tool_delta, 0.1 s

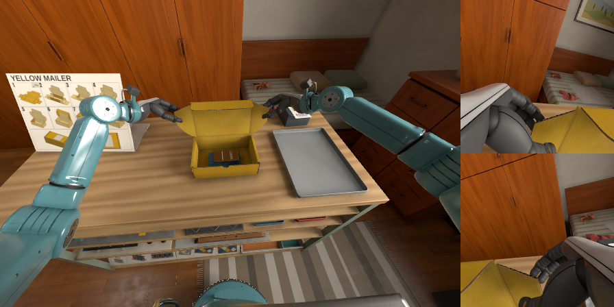R 128 342 510, -81 59 0, 7 10 99, 33, tips 15 23 124, 21 70 125, 4 71 125. L -184 339 481, 80 58 14, 23 -10 -97, 30, tips 16 -24 124, 21 -69 125, 4 -69 125. Base. Head -4 48. Camera 1331, 0 74 67, 100 0 0

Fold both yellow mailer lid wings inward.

R500500501500500500494t500502500i500496500m500496500 L499498500496500502492t500496500i500505500m500505500 B500500500
